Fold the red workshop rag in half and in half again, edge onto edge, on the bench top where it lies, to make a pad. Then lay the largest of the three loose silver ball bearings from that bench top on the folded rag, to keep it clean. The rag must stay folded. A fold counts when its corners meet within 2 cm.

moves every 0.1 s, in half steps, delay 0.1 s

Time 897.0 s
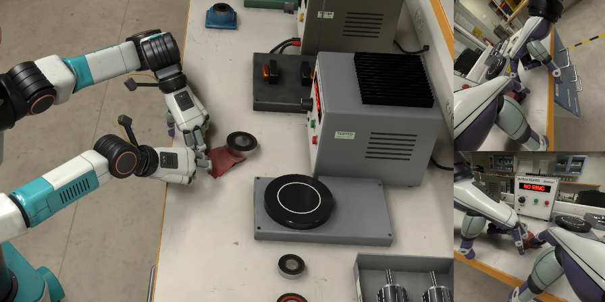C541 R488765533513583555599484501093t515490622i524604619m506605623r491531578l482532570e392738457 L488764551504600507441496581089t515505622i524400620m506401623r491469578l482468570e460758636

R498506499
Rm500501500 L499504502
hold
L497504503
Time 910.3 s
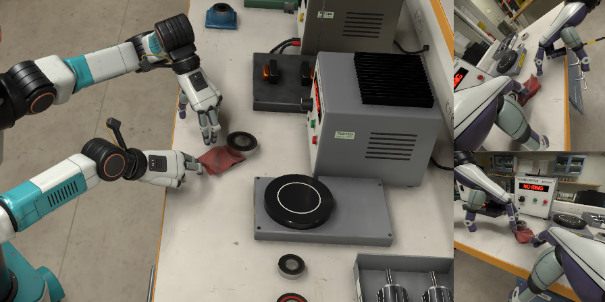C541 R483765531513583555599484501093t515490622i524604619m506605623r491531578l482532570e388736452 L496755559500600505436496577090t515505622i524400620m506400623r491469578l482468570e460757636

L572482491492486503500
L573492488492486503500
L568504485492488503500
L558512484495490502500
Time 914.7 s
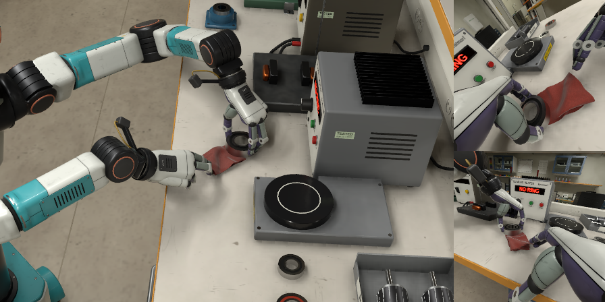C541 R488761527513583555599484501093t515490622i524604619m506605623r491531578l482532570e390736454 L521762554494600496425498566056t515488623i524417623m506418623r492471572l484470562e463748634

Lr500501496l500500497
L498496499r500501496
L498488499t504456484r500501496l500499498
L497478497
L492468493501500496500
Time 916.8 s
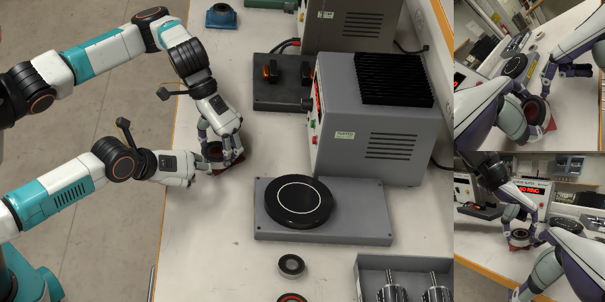C541 R488761527513583555599484501093t515490622i524604619m506605623r491531578l482532570e390736454 L507758539500600500425500566056t515488623i524417623m506418623r492471565l483469557e465738630

L499508504
L499508504
L499506502
L499504502
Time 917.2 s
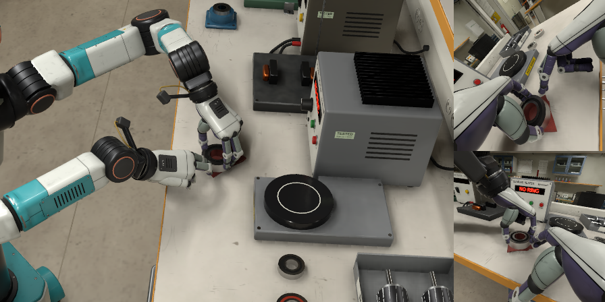C541 R488761527513583555599484501093t515490622i524604619m506605623r491531578l482532570e390736454 L507761540500600500425500566056t514488623i524417623m507418623r492471564l483469557e465740631

L499502502
L499502502
hold
hold
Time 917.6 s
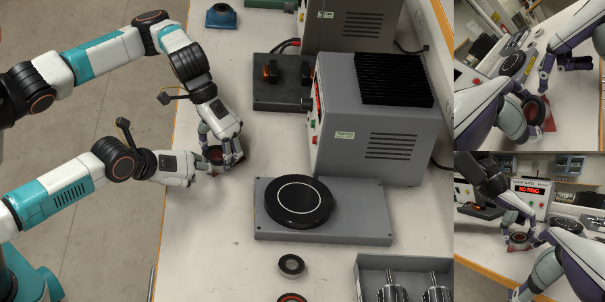C541 R488761527513583555599484501093t515490622i524604619m506605623r491531578l482532570e390736454 L507761540500600500425500566056t514488623i524417623m507418623r492471564l483469557e465741631

L500496500
L500490500t505456483m498524493
L499482502
L500476504
L503478508
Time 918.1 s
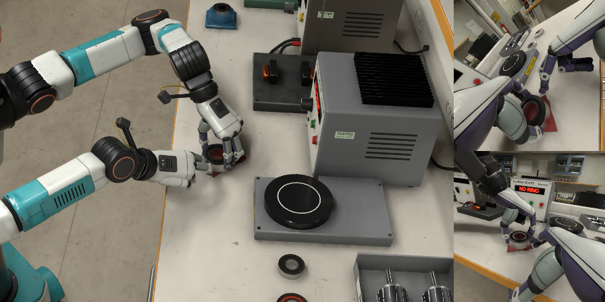C541 R488761527513583555599484501093t515490622i524604619m506605623r491531578l482532570e390736454 L507760540500600500425500566056t514488623i524417623m506418623r492471564l483469557e465740631

L508482514
L509488516
L506492517
L504496512
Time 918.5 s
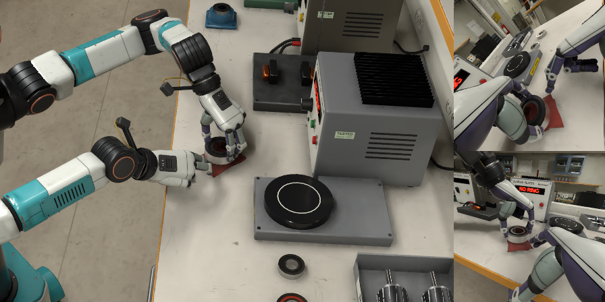C541 R488761527513583555599484501093t515490622i524604619m506605623r491531578l482532570e390736454 L508757542500600500425500566056t514488623i524417623m506418623r492471564l483469557e464740631

L502498507
hold
hold
hold
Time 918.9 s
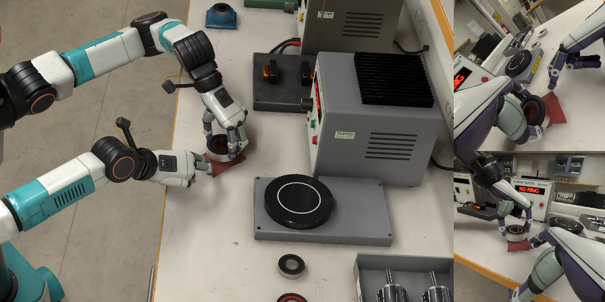C541 R488761527513583555599484501093t515490622i524604619m506605623r491531578l482532570e390736454 L509757544500600500425500566056t514488623i524417623m506418623r492471564l483469557e464742632

L498504499
L496510499
L496512499
L498510499t506456483
L500508500
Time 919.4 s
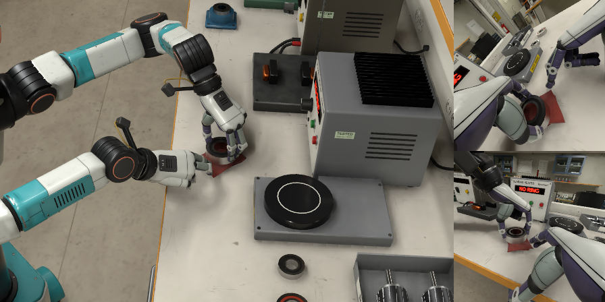C541 R488761527513583555599484501093t515490622i524604619m506605623r491531578l482532570e390736454 L509759544500600500425500566056t514488623i524417623m506418623r492471564l483469557e464743632

L503506499
L503502499
L504500500
L503500499
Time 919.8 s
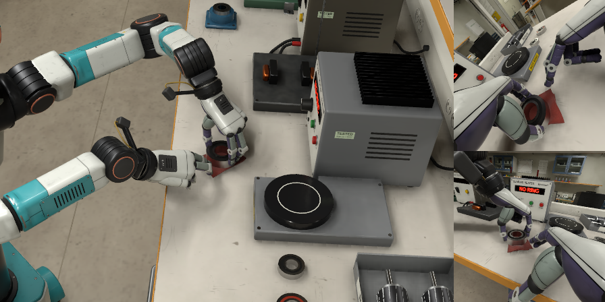C541 R488761527513583555599484501093t515490622i524604619m506605623r491531578l482532570e390736454 L509761544500600500425500566056t516488623i524417623m506418623r492471564l483469557e464744632

L500500500
hold
hold
L500500500t503456483
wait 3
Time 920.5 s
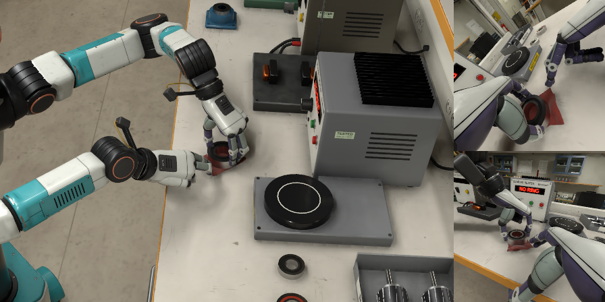C541 R488761527513583555599484501093t515490622i524604619m506605623r491531578l482532570e390736454 L510762544500600500425500566056t516488623i523417623m506418623r492471564l483469557e464744632

L498492499
L498486499
L494482498
L489482496
L484488492
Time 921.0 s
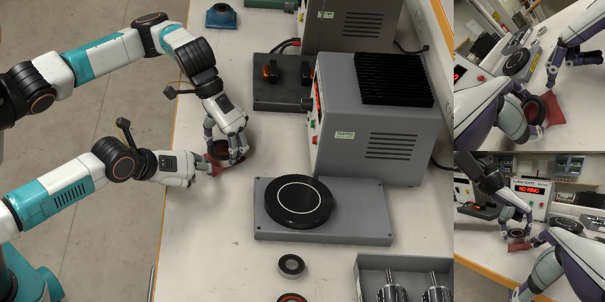C541 R488761527513583555599484501093t515490622i524604619m506605623r491531578l482532570e390736454 L510760543500600500425500566056t516488623i523417623m506418623r492471564l483469557e464742632

L481494488t502456483
L485498490
L490502494
L495506496
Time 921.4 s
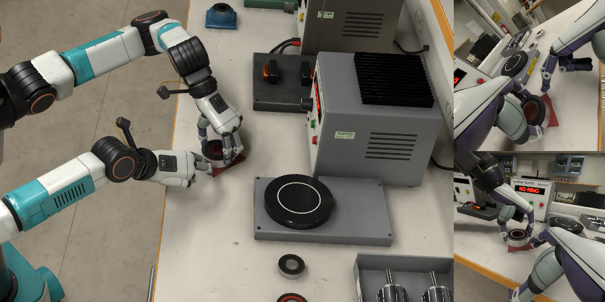C541 R488761527513583555599484501093t515490622i524604619m506605623r491531578l482532570e390736454 L506759541500600500425500566056t514488623i523417623m506418623r492471564l483469557e464741631

L499508497
L503506499
L504504500
L504502500
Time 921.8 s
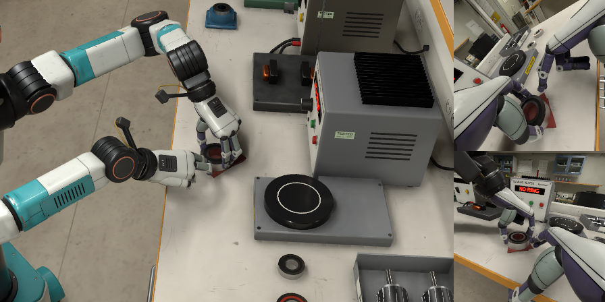C541 R488761527513583555599484501093t515490622i524604619m506605623r491531578l482532570e390736454 L506761541500600500425500566056t514488623i523417623m506418623r492471564l483469557e464741631

L502502501
hold
L500500500
hold
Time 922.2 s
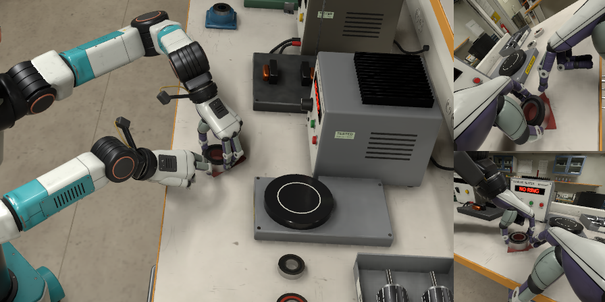C541 R488761527513583555599484501093t515490622i524604619m506605623r491531578l482532570e390736454 L507761540500600500425500566056t514488623i523417623m506418623r492471564l483469557e464741631

hold
L500496500
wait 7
Lt505457484i498526497m500523494
Lt502478496i499512500m500511498r500500499
Lt499500500i500499500m499500500r500500499l499500500
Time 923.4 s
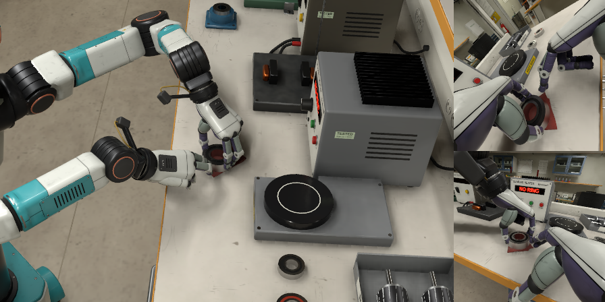C541 R488761527513583555599484501093t515490622i524604619m506605623r491531578l482532570e390736454 L507761540500600500425500566056t514488623i523417623m506417623r492471564l483469557e465741631

Lt500501500m499500500r499500500l499500500
Lm500499500r499500500l501500500
Lt500499500i500499500r500499500l501500500
Lt501500500i500498500m500498500r501500500
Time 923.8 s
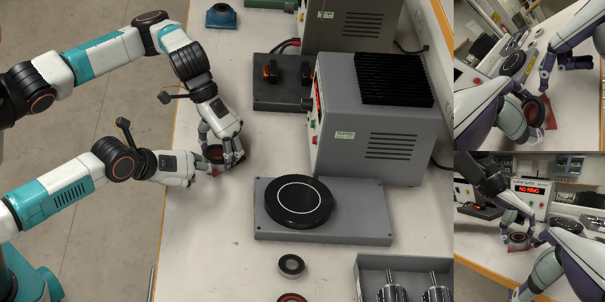C541 R488761527513583555599484501093t515490622i524604619m506605623r491531578l482532570e390736454 L507761540500600500425500566061t513491623i523415623m505416623r491471565l483469556e465741631

Lt501504500i500495500m500495500r500500501l500500502
Lt501507499i500493500m500492500r500501505l500500508
Lt501509499i500492499m501490500r500501506l500500505
Lt501509499i500492498m501489500r500498508l500499506
